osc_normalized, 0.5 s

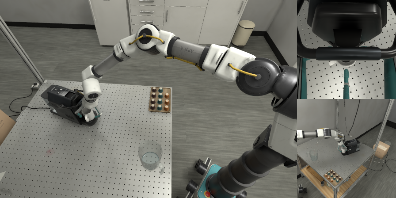R 278 -889 95, 8 -38 -92, -96 23 -18, 84, tips 0 -50 199, 42 23 199, -41 23 199. Base. Camera 505 -241 944, -49 -39 -78, -61 79 -1

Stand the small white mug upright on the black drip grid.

[-0.016, 0.061, 0.080, -0.045, -0.008, 0.001, 0.01, 0.000, 0.006, 0.000, 0.000, 0.000, 0.000, 0.000, 0.000, 0.000, 0.000, 0.000, 0.000]
